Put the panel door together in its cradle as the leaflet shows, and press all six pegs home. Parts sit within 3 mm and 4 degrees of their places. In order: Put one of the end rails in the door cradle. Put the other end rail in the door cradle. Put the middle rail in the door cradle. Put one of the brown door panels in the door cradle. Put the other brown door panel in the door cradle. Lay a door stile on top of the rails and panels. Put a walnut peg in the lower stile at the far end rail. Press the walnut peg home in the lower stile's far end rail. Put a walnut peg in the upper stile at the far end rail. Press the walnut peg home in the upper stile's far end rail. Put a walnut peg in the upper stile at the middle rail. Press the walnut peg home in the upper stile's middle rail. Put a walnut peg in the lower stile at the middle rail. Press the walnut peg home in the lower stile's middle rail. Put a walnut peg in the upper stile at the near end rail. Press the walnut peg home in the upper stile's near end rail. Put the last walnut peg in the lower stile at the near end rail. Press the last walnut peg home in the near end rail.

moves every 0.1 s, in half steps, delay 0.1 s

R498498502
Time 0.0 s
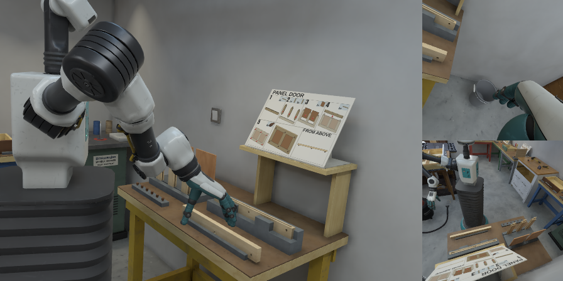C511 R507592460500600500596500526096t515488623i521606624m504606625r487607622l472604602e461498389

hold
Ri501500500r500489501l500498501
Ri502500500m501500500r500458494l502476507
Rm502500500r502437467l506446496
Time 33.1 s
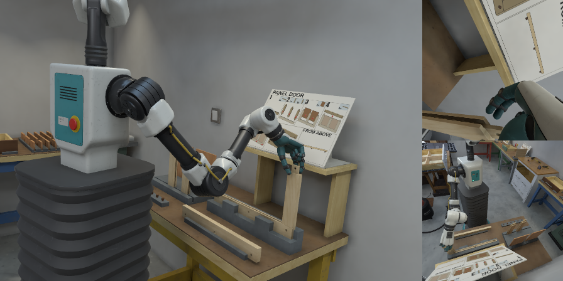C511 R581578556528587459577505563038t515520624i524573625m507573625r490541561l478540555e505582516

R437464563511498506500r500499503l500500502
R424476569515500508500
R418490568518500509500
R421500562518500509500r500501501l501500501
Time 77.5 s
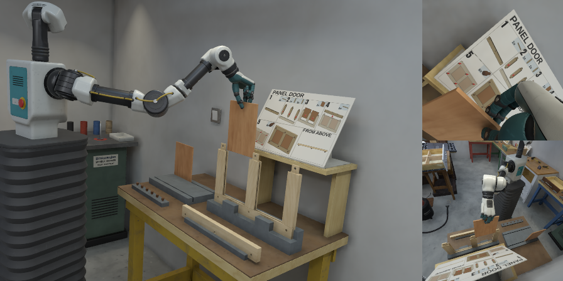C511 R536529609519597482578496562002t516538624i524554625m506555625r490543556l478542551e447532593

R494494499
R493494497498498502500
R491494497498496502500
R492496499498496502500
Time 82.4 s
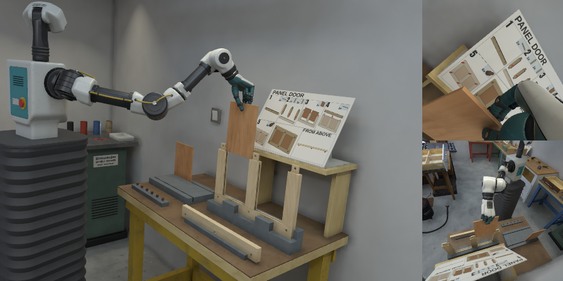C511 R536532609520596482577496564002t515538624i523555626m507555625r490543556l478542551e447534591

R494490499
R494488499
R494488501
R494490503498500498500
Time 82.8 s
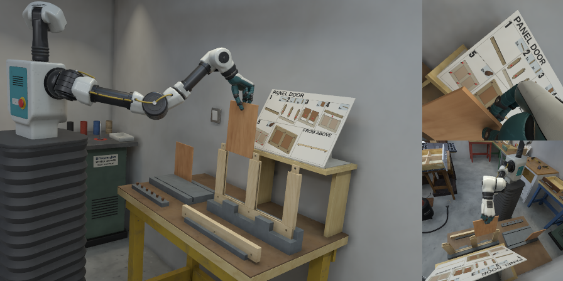C511 R535531609520596482577495564002t515538624i523555626m507555625r490543556l478542551e447534591

hold
Rt503509497m499496498
R496494499
hold
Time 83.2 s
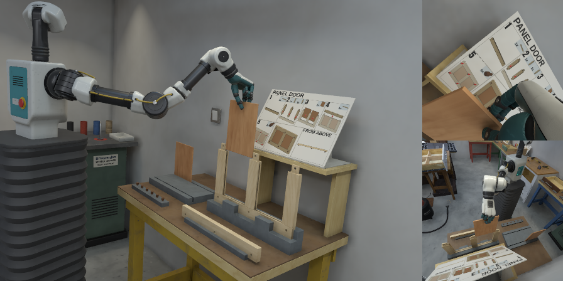C511 R535530609521596481577496564002t515538624i523555626m507555625r490543556l478542551e447534592

hold
hold
R494498501
R494502501500500498500
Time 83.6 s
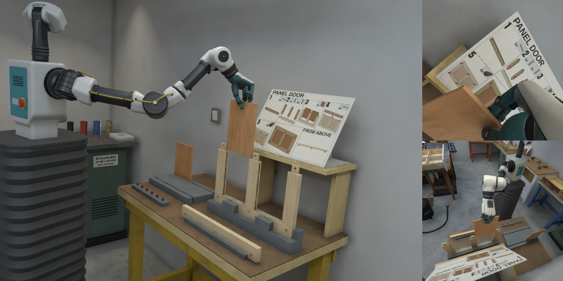C511 R535530609521596481577496564002t515538624i523555626m506555625r490543556l478542551e447533592

R496506499
R496506499
R496506501
R496508501
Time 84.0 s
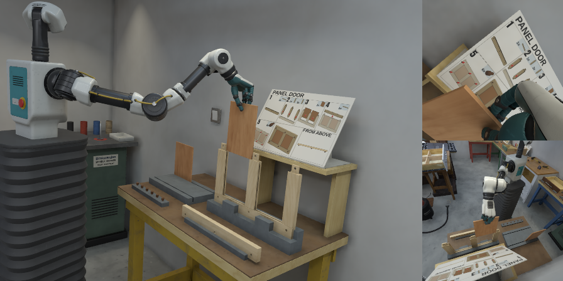C511 R535532609522596481577495564002t516538624i523555626m506555625r490543556l478542551e447535591

R496510501
R496496501
hold
hold
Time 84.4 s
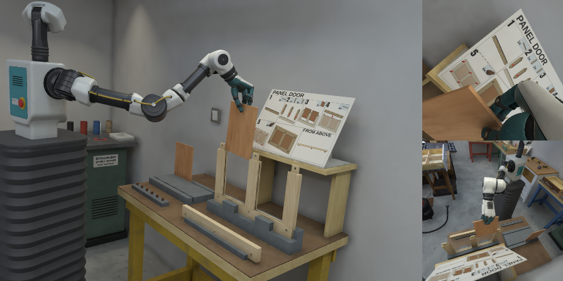C511 R535533609522596481577495564002t516538624i523555626m506555625r490543556l478542551e447536590

hold
R494494499
hold
hold
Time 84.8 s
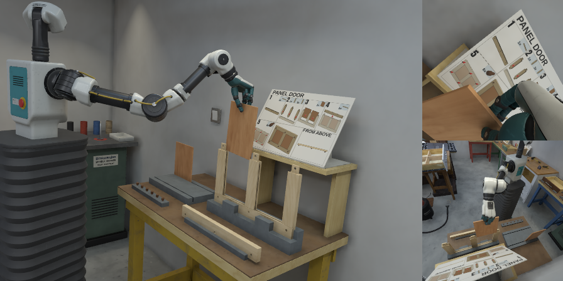C511 R535533610521596481577495564002t516538624i523555626m506555625r490543556l478542551e447536590

R496490499
R496488499t500509497i499493497m500497499
R494488499498498498500
R494492499495496495500
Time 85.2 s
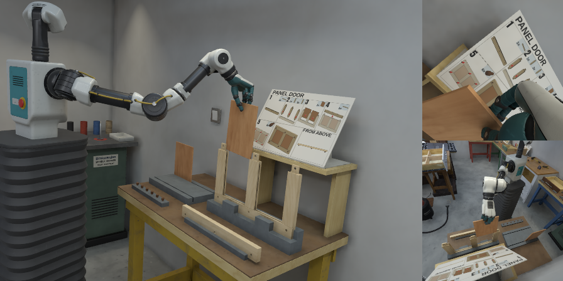C511 R535532609522596481577495564002t516538624i524554626m506555625r490543556l478542551e447535591

R494492499493494493500
R495492497493494495500
hold
hold
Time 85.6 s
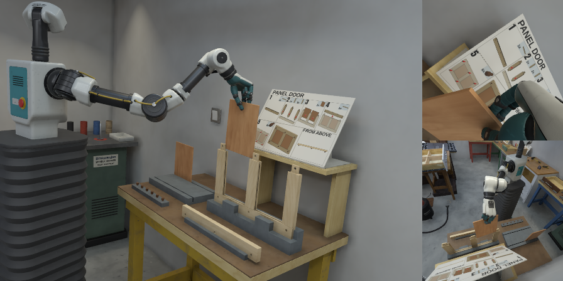C511 R535531609526594478574496567002t516538624i524554625m506555626r490543556l478542551e447536590

hold
R494496501496502499500
R492496503493504497500
R492496503493506497500
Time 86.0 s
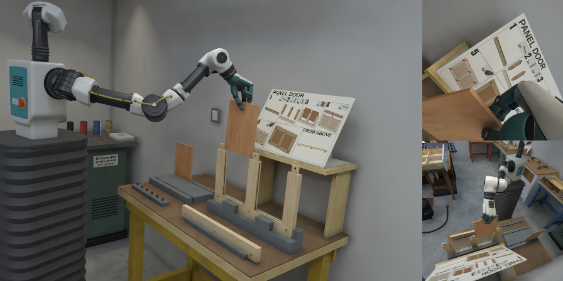C511 R535531609526594476575496566002t516538624i524554625m506555626r490543556l478542551e447536591

R494498501494504499500
R494496501496502501500
hold
hold
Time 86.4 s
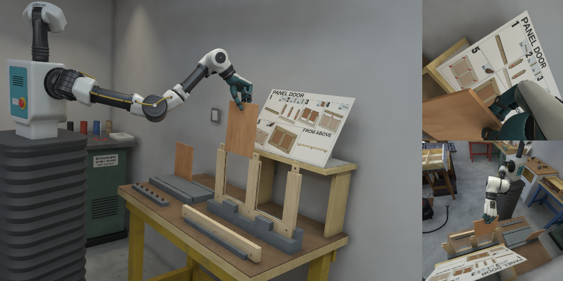C511 R535531609526593472576498565002t515538624i524554625m506555626r490543556l478542551e446537593

R496496499
hold
hold
hold
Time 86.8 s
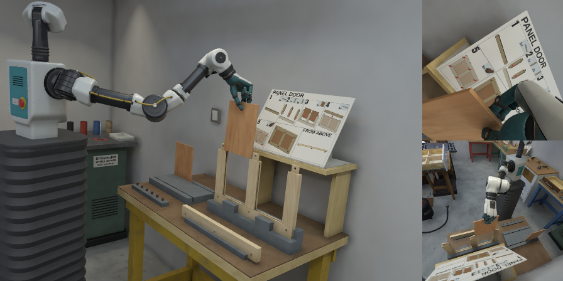C511 R535531609526593472576498565002t515538624i524554625m506555626r490543556l478542551e446537593

R496494501500502498500
R496494501499506496500
R498496502499506496500
R498496502501506496500
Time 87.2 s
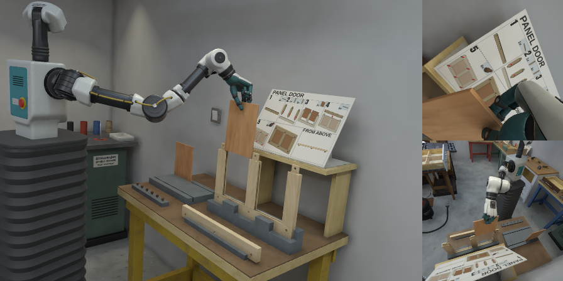C511 R535531609526592471578497563002t515538624i524554625m506555626r490543556l478542551e446537593

R498498500501506496500
R496502499500504498500i499495498m499495498
R494506499
R494508499
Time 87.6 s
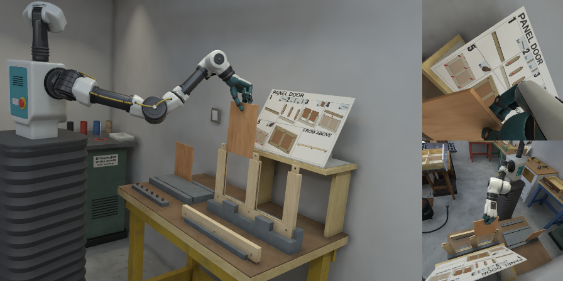C511 R536532610527592471580496560002t515538624i524554625m506555626r490543556l478542551e446539593

R496510499
R496510501
R496494503
R496490503t504509498
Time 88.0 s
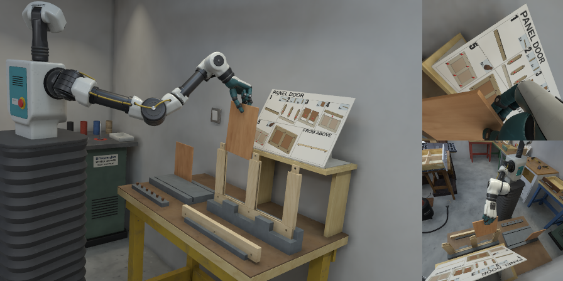C511 R535534609527592470580496560002t514538624i524554625m506555626r490543556l478542551e446540592

hold
hold
hold
hold
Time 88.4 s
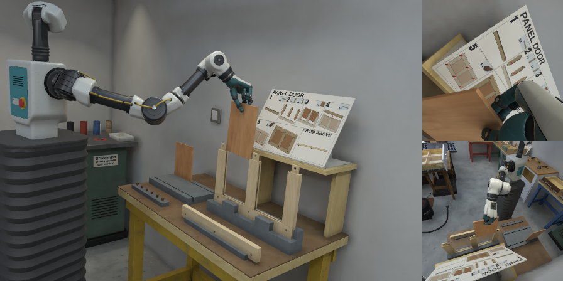C511 R536533610527592470580496560002t515537625i524554625m506554626r490543556l478542551e446539593

R496490499
R496488501
R494488501498498498500
R492492503497496496500
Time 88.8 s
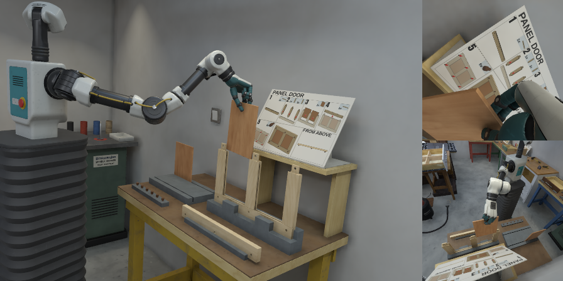C511 R536532610527592470580496560002t515537625i524554625m506554626r490543556l478542551e446539593

R492492501497496496500
R492494501495496497500
hold
hold
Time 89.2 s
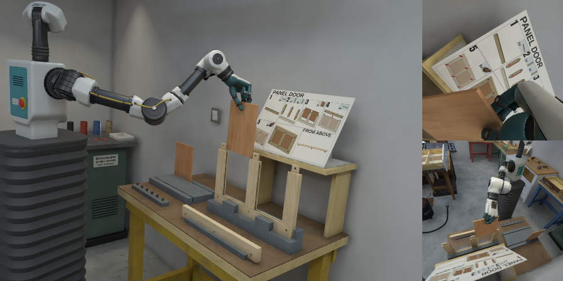C511 R535531610530590469578496563002t515537625i524554625m506554626r490543556l478542551e446540593

hold
R498494498498498500500
R500496498496496501500
R498496498
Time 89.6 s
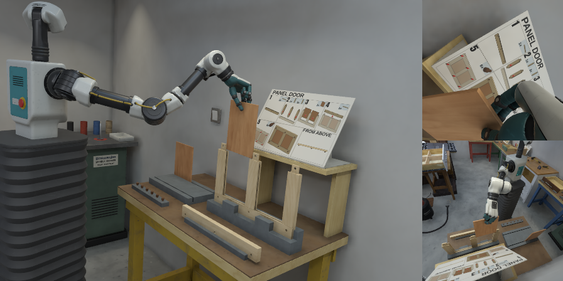C511 R535531610530590468577497564002t515537625i524554625m506554626r490543556l478542551e446540593

hold
hold
R496494499498500500500
R494496499
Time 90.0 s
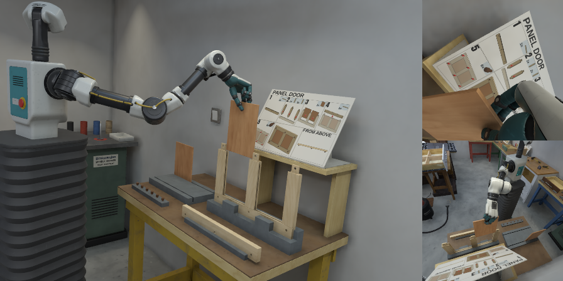C511 R536532610530590467577498564002t515537625i524554625m506554626r490543556l478542551e446539594

R494498499498502500500
R493502497
R495506497
R495508497
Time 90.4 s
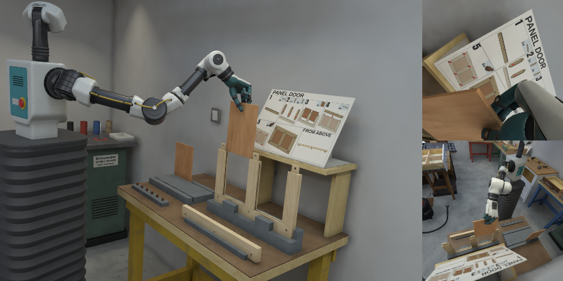C511 R535533610530589466577499564002t515537625i524554625m506554626r490543556l478542551e446540594

R496506499
R496506501
R496508501
R496508501
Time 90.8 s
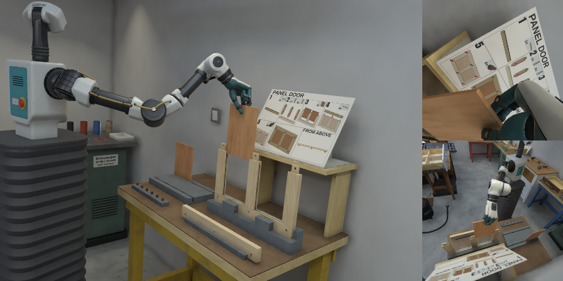C511 R535535609530589466577499564002t515537625i524554625m506554626r490543556l478542551e445541592

R496504501
hold
hold
hold
R496512499
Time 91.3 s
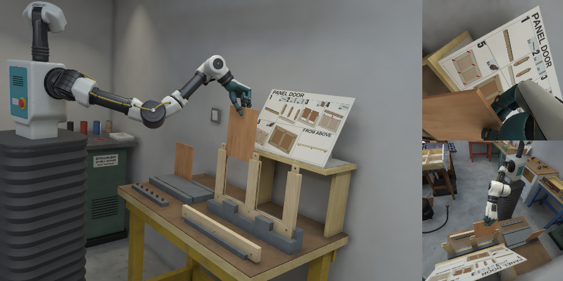C511 R535537610530589466577499564002t515537625i524554625m506554626r490543556l478542551e445542591

R495532497
R495550497
R495560497t501510497i498494498
R495572497
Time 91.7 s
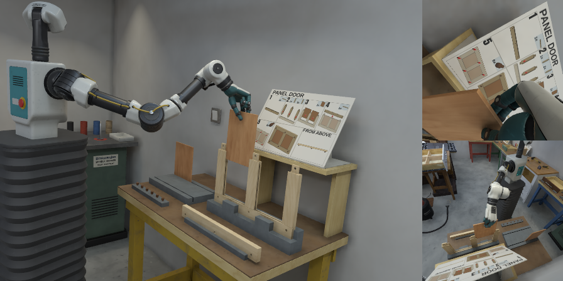C511 R535543609530589466577499564002t515537625i524554625m506554626r490543556l478542551e444546586

R495578495
R495584497500498500500
R494584499
R496580499
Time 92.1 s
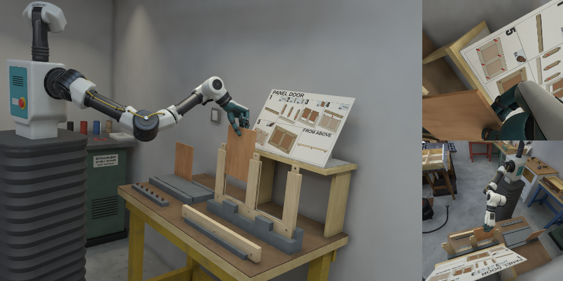C511 R535560609530589466577499564002t515537625i524554625m506554626r490543556l478542551e441553576

R496572501
R496560501
R496548501
R496536501
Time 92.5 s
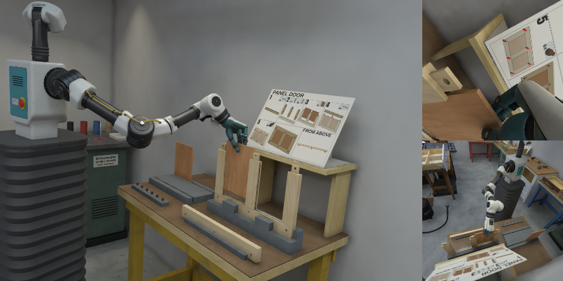C511 R535576609530589466577499564002t515537625i524554625m506554626r490543556l478542551e437558571

R496528501
R496518501
R496512501
R496508501
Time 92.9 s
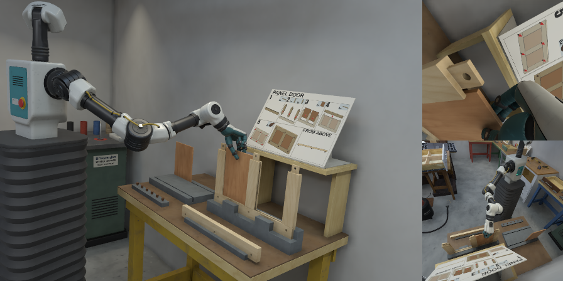C511 R535583609530589466577499564002t515537625i524554625m506554626r490543556l478542551e436560571

R496506501
R496506501
R496506499
R498506498
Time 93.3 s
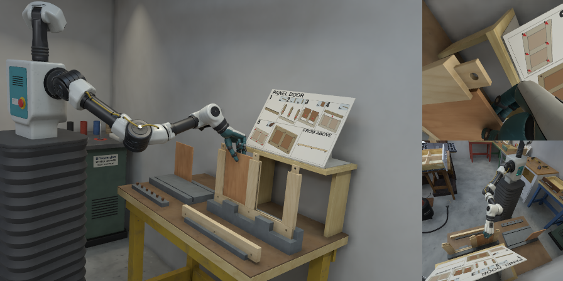C511 R535585609530589466577498564002t515537625i524554625m506554625r490543556l478542551e435561571

hold
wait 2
R498502498t501505498i499497499m500498499
R496500501t500501500i500500501m500499500
Rt500498500i500502500m500502500
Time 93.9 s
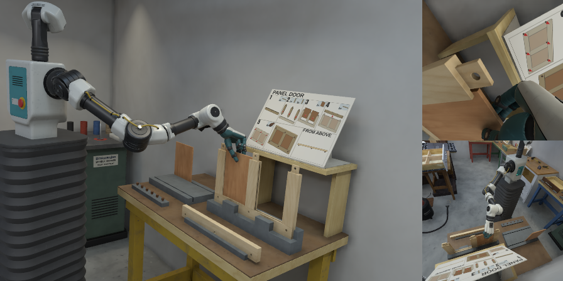C511 R535585609530589466577498564002t515537625i523554625m506554625r490543556l478542551e435562571

R496498501t500496500i500504500m500505500
R496494501t500490499i501510499m500512499r500499502l500499501
R494488503t500488500i500514500m500513500r500496504l501498505
R488468512t500492500i500510500m500509500r500499505l500499504
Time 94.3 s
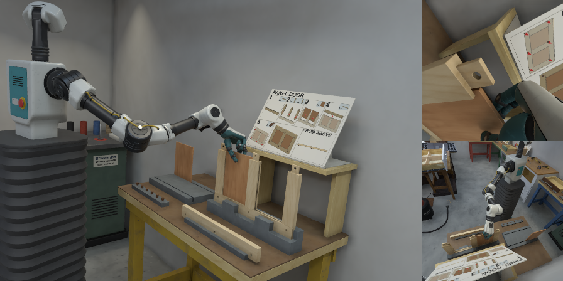C511 R535586609530589466577499564016t515530624i524561625m506562625r490543557l478541551e435562571

R479448522502500500500r500499503l501498504
R468432538504500501500t501500500r500501504l501499504
R460426551509500503500m501500500l501499504
R449428575513500506500r500501503
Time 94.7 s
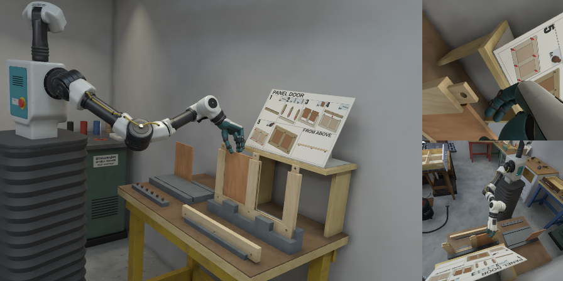C511 R530575615529590468577498564029t515525624i524568625m506568625r490541562l479539557e436560572

R440438595518498511500r500500502l500500502
R433452610521498515500
R432464615521498515500r500499501
R430476617521498515500r500499501
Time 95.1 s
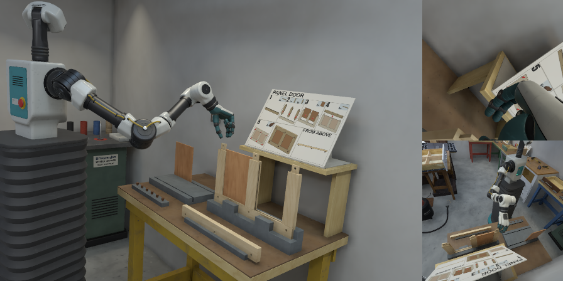C511 R518564635522595481576495565028t515525624i524568625m507568625r490541565l478539559e437562585

R432486616521498517500
R434492616521498517500
R434498618521498517500
R434502616519498517500
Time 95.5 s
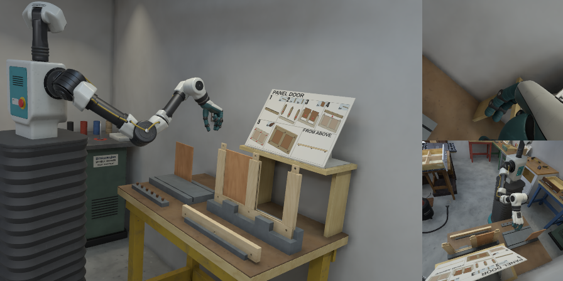C511 R504562661511599495576494565028t515525624i524568625m507568625r490540566l478539560e433565606

R434506618517500517500
R432510618515500518500
R428514619515500516500
R430520615515500516500
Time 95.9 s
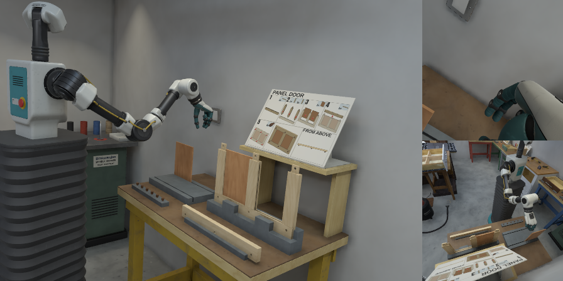C511 R490565686498600507576497565028t515525624i524568625m507568625r490540566l478539560e424566625

R433526610515500516500
R438540605512500514500
R445554596510502513500
R456564576508502509500
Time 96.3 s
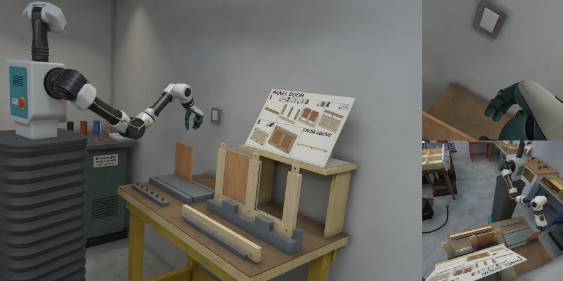C511 R476572709487598516577499564028t515525624i524568625m507568625r490540566l478539560e414566639

R468568550507500505500
R480564526
R491552508
R496526501
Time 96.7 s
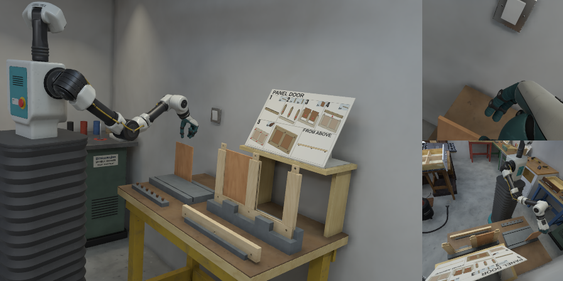C511 R471586719483597520577500564028t515525624i524568626m507568625r490540566l478539560e406569642

hold
R496496501
hold
hold
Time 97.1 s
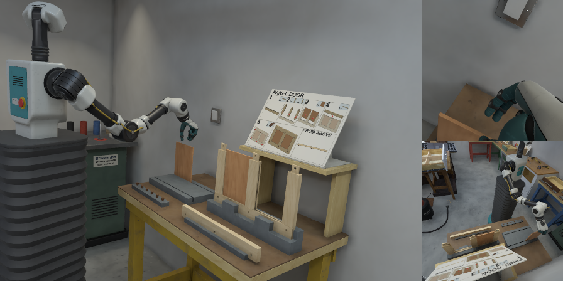C511 R470589719484597520577500564028t515525624i524568625m507568625r490540566l478539560e406570642

hold
R498496498
R500496498
hold
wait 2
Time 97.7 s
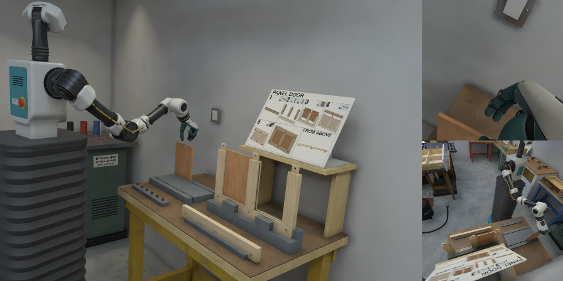C511 R471589719484597520577500564028t515525624i524568625m507568625r490540566l478539560e406570642

R496512499
R494530499
R493542497
R493542497
R496536499
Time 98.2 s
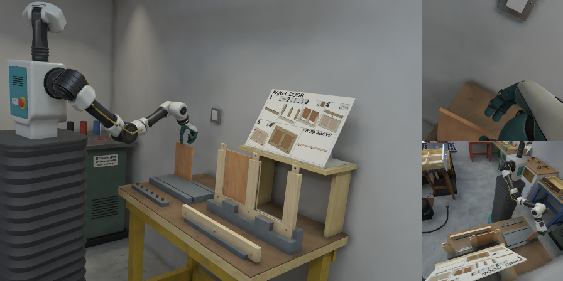C511 R470595719484597520577500564028t515525624i524568625m507568625r490540566l478539560e405572640

R496526499
R498512498
hold
hold
